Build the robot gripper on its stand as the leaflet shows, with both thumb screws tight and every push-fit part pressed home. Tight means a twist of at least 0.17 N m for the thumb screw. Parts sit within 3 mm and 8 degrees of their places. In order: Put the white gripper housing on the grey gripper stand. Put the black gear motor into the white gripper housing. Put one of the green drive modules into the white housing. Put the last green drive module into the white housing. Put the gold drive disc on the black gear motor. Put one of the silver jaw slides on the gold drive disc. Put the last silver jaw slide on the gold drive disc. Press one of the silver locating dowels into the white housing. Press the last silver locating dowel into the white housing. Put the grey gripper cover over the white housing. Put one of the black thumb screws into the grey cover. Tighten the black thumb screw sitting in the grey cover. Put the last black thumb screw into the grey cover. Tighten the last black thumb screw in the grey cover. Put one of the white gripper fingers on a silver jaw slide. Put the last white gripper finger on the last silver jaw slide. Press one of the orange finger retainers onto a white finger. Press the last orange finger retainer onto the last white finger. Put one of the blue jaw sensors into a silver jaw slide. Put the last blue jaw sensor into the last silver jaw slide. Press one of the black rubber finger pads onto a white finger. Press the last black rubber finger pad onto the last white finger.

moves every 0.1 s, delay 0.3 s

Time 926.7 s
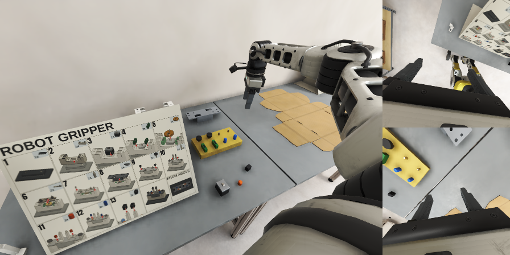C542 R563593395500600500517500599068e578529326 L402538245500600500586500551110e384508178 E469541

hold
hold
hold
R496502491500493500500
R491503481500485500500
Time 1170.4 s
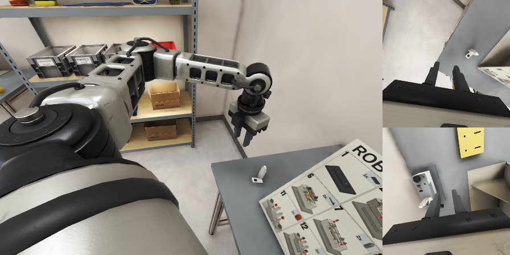C542 R647570207500600500401500485028e601523151 L545593335506600503541500409034e471532348 E552541

L520516484500517498500
L510514491500509499500
L503509497500504499500
L501503499
L500500500500500500500
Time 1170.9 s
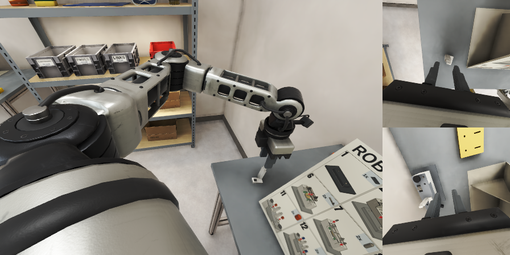C542 R647570207500600500401500485028e601523152 L562602322510599499495500400034e488537345 E552541

hold
L500501500
L501509501
L501520501
L500524501
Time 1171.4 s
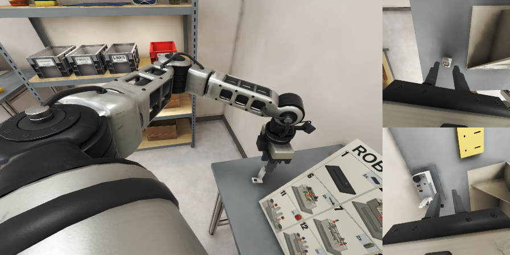C542 R647570207500600500401500485028e601523152 L563605321510599499491500400034e490538345 E552541

L500522500
L500518500
L500516500
L500512500
L500508500
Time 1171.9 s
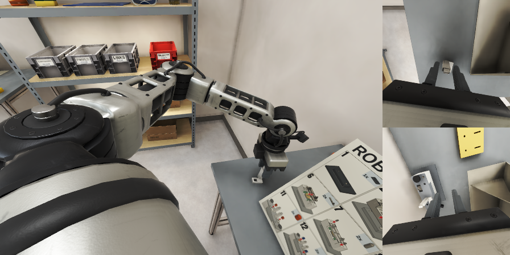C542 R647570207500600500401500485028e601523152 L563615321510599499491500400034e491543344 E552541

L500505500
hold
L500500500
L500499500500500500466
hold
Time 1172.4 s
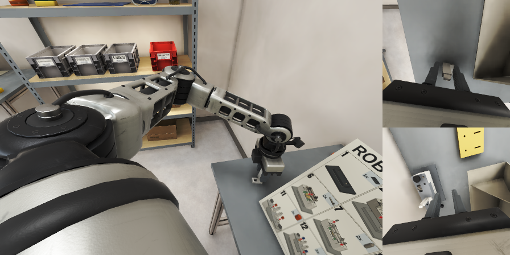C542 R647570207500600500401500485028e601523152 L563620321510599499491500400034e491545343 E552541

L500500500
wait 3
L499491502500499500500
L495480506500496500500
L486472519500490500500
L476470533500484500500e468480510
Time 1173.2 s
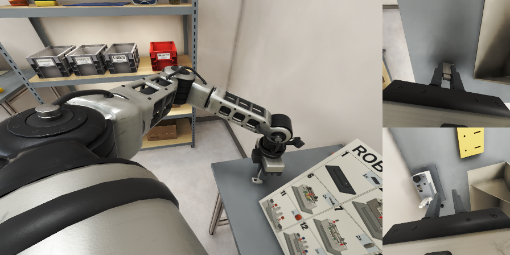C542 R647570207500600500401500485028e601523152 L563620321510599499491500400017e491545343 E552541

L469471543500479500500
L466472547500477500500
L465473549500476501500
L465474549500476501500
L464474549500477500500
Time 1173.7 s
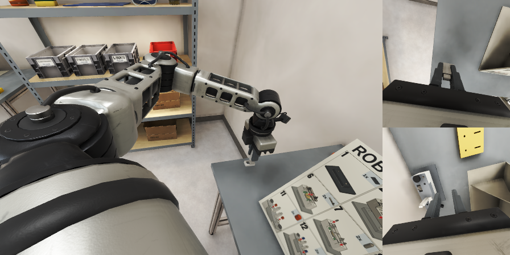C542 R647570207500600500401500485028e601523152 L554606334511599502514500401017e478538347 E552541

L464474549500478500500
L464473549500479500500
L464473549500480501500
L464473549501481501500
L465474549501481500500
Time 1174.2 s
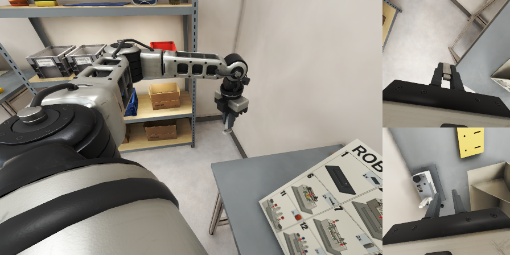C542 R647570207500600500401500485028e601523152 L534592361509599506555500417017e458532347 E552541

L465474548500481500500e495490498
L465474547500482501500
L469477542501483501500
L474481535501484500500
L482486526501487500500
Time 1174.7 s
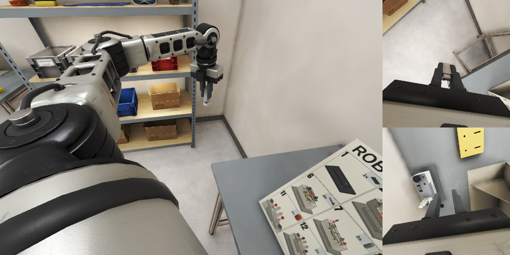C542 R647570207500600500401500485028e601523152 L515577388506599508582499443017e450528346 E552541

L488491517501491501500
L495496509
L499499503500499500500
L500500500
hold
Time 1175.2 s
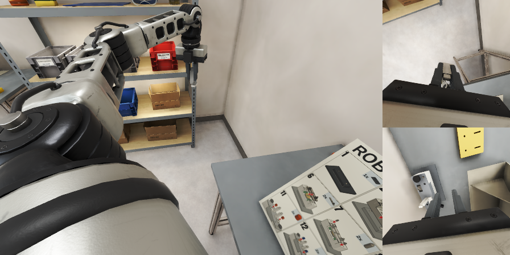C542 R647570207500600500401500485028e601523152 L503568405504599510594500466017e454525346 E552541

hold
B500500495
B499500486
B499500476
L501499499 B499500466
R500500499 L502500500 B499500457
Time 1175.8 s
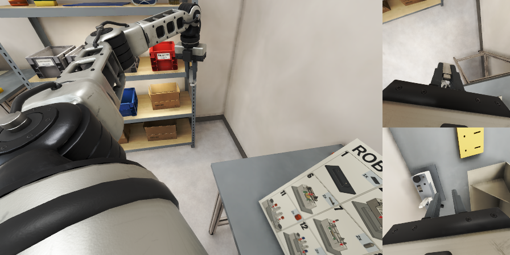C542 R647570207500600500401500485028e601522152 L502567406504599510594500467017e454525346 E552541

B498500449
R500500499 B498500442
R500500499 B497500436
R500500499 L501499500 B497500430
R500500499 B497500425
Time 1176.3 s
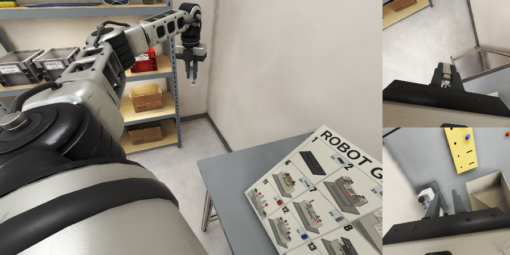C542 R647570207500600500401500485028e601523151 L503567406504599510594500467017e455525346 E552541

B497501422
B497501421
L500500500 B497500421
B498500421
B498500423
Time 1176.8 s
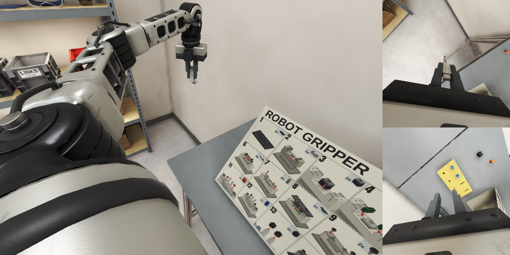C542 R647570207500600500401500485028e601523151 L503567406503599510594500467017e455525347 E552541

B497500426
B497500430
L499500499 B498500436
B498500443
B498500450
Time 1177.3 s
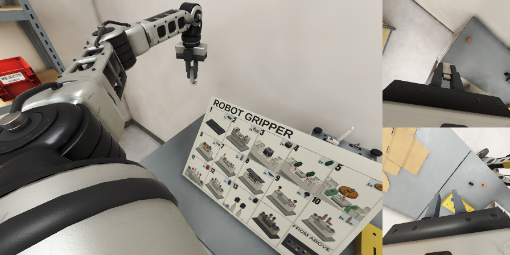C542 R647570207500600500401500485028e601523151 L503567406503599510594500467017e455525346 E552541

L499500500 B498500458
R500500501 B499500467
L499500501 B499500477
L499500501 B500500487
R500499501 L498500500 B500500494
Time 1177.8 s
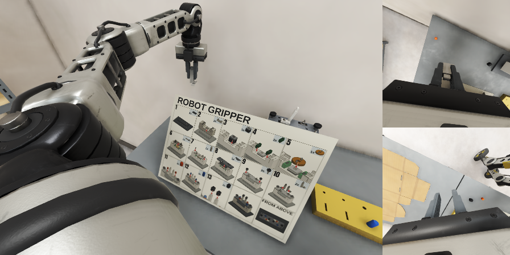C542 R647570207500600500401500485028e601523151 L503567406503599510594500467017e455525347 E552541

B500500490
R500500501 B500500477
R500501499 B500500462
R500501498 L502499499 B500500449
R500500498 L502499500 B500500440
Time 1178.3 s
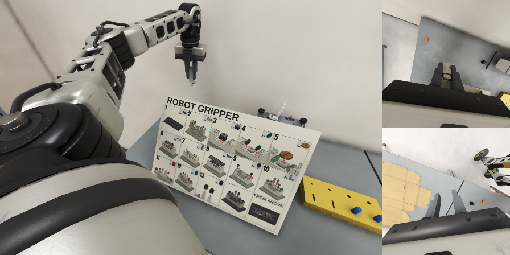C542 R647570207500600500401500485028e601522152 L502567406504599510594500467017e454525346 E552541

B500500433
L501500500 B500500428
B500500426
R500500499 B500500428
B500500433
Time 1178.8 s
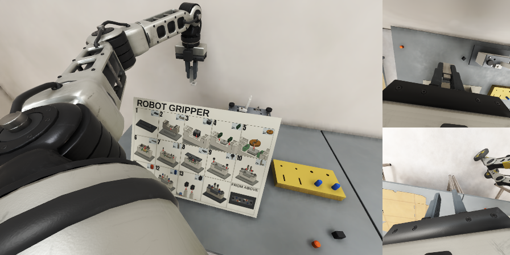C542 R647570207500600500401500485028e601523151 L503567406504599510594500467017e455525346 E552541

B500500440
R500500501 B500500449
L499500500 B500500461
R500500501 B500500474
L498500501 B500500488
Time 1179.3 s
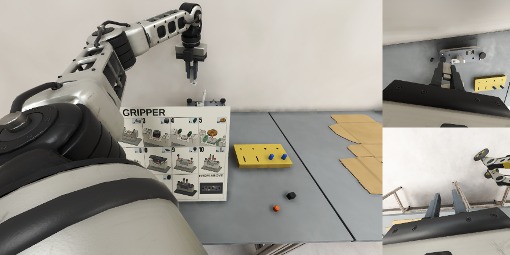C542 R647570207500600500401500485028e601523151 L503567406503599510594500467017e455525347 E552541

R500500502 L498500501
hold
hold
hold
L501502500500486500500
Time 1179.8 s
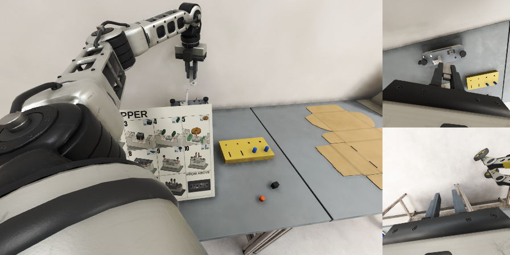C542 R647570207500600500401500485028e601523152 L502567406503599510594500467017e454525347 E552541

L501505500500473500500
L501507500500468500500
L501507500500467500500
L501507500500467500500
L501506500500467500500
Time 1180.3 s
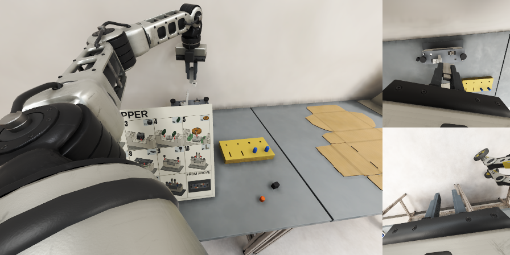C542 R647570207500600500401500485028e601523152 L503568406502599510599500486017e455526347 E552541

L501506500500467500500
L501507499500467500500
L502510499500468500500
L503512500500469500500
L502512500500469500500
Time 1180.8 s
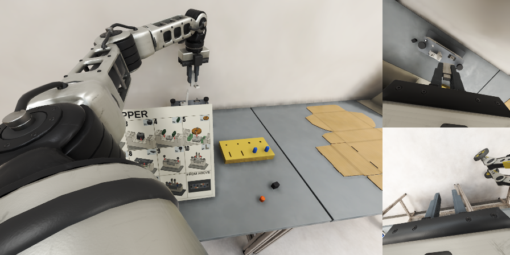C542 R647570207500600500401500485028e601523152 L503572406495599509588500547017e459527347 E552541

L501511499500469500500
L501510499501469500500
L501511499500468500500
L501511499500467500500
L501512499500469500500
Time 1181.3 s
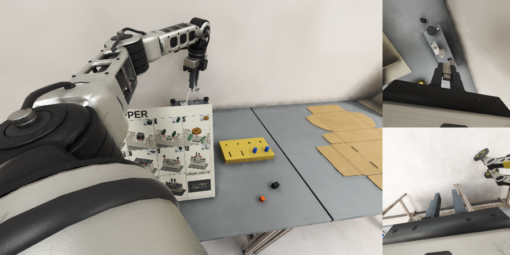C542 R647570207500600500401500485028e601523152 L504578406491599505547500588017e463529348 E552541

L500513500500478500500
L500513500500489500500
L500508499500496500500
hold
hold
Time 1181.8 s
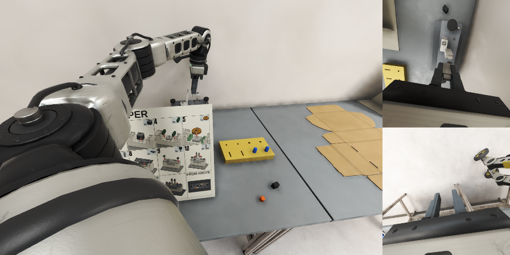C542 R647570207500600500401500485028e601523152 L504584405490599499494500600017e467531348 E552541

hold
L500501501
L501502500
L501503500501500500500
L500504500
L499506500
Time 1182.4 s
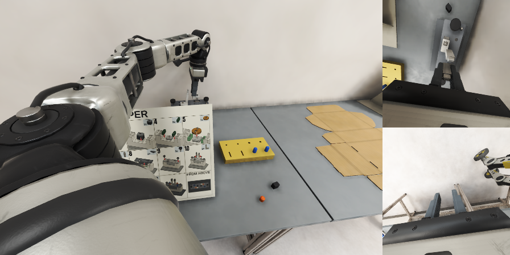C542 R647570207500600500401500485028e601523152 L504586405490599499490500599017e467532348 E552541

L500506500
L500506500
L500505500
L500505500
L500506500
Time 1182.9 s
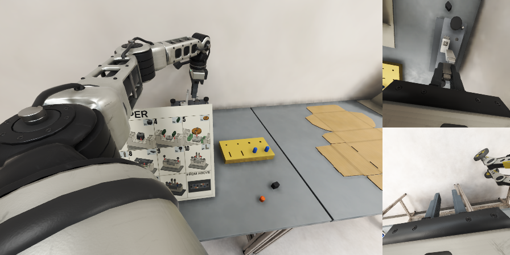C542 R647570207500600500401500485028e601523152 L504589405490599499490499599017e466533348 E552541

L500506500
L500504500
hold
hold
L500500500499500500511
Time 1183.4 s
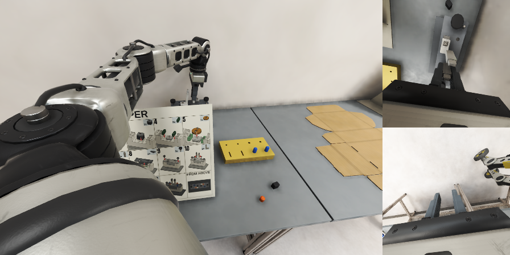C542 R647570207500600500401500485028e601523152 L505592405490599500490499599017e467534348 E552541

hold
L500500500500500500500
hold
L500499500
hold
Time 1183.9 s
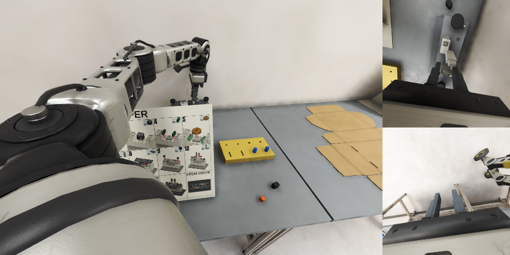C542 R647570207500600500401500485028e601523152 L505592405490599499490500599028e467534348 E552541

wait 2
Le501495501
Le500490501
Le500490501
Re500500500 Le501490500
Le502490499
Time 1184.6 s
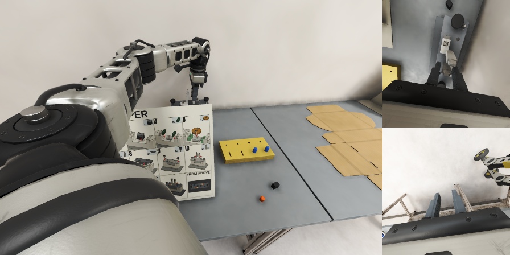C542 R647570207500600500401500485028e601523152 L505592405490599499490500599028e467533348 E552541

Le503491500
Le504489500
hold
Le503491499
hold
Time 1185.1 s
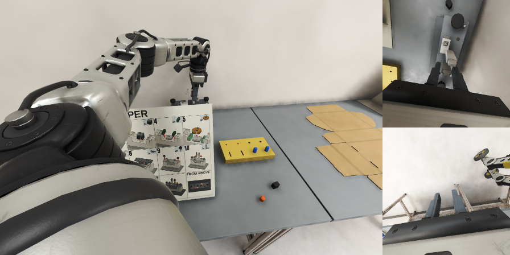C542 R647570207500600500401500485028e601523152 L505592405490599499490500600028e468528348 E552541

hold
hold
hold
L500492500
L500483500
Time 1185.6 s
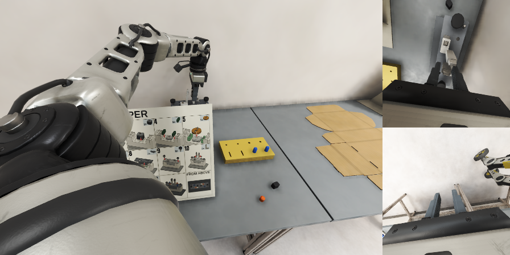C542 R647570207500600500401500485028e601523152 L505592405490599499490500599028e469524348 E552541

L500472500
L500465499
L504471491
L510483480500501499500
L518499468
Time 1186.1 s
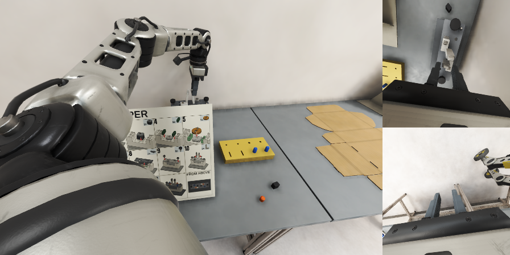C542 R647570207500600500401500485028e601523152 L505583405490600499490500599028e468522347 E552541

L523511457500501499500
L526518451500501499500
L527520449500501499504
L528521448499501498500
L528521448499501498500e507499501
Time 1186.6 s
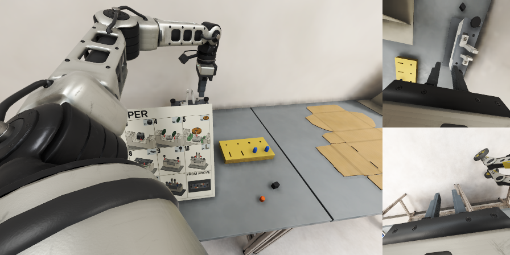C542 R647570207500600500401500485028e601523152 L513580389491600500492499600028e461517346 E552541

L528521448499501499500
L528521448500502498500
L528522448
L528521448499501498500
L528520448499502498500e533499499
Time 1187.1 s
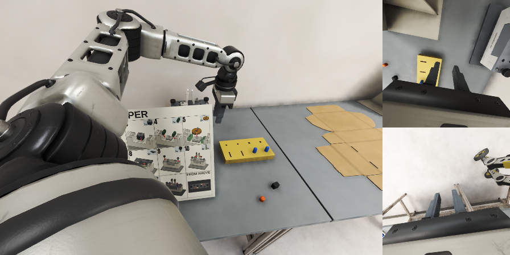C542 R647570207500600500401500485028e601523152 L529592358494600501494499600032e464518347 E552541

L527520449e535501498
L527520449500501498500e538504496
L528521448500502498500e542506493
L527520449500502498500e543506490
L526519451
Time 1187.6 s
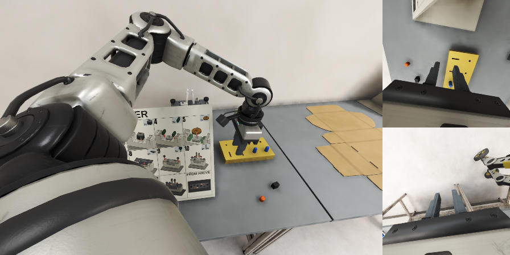C542 R647570207500600500401500485028e601523152 L542603332496600500497500600032e477519346 E552541

L523519457499501498500
L519519466
L511517479500501499500
L506514489
L502508496
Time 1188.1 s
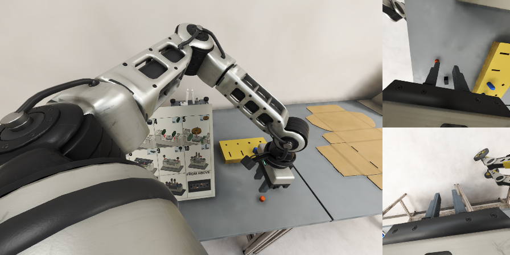C542 R647570207500600500401500485028e601523152 L556613306499600500499500600032e500523340 E552541

hold
hold
hold
hold
L499508500
L499515499
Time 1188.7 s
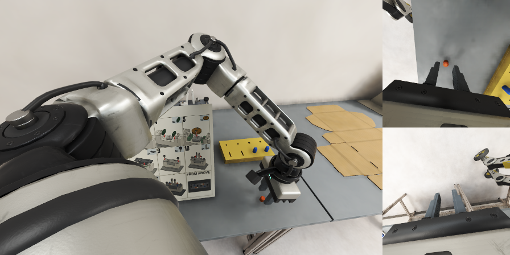C542 R647570207500600500401500485028e601523152 L558618302500600500500500600032e507527337 E552541

L499515499
L500510500
L500505500
hold
hold
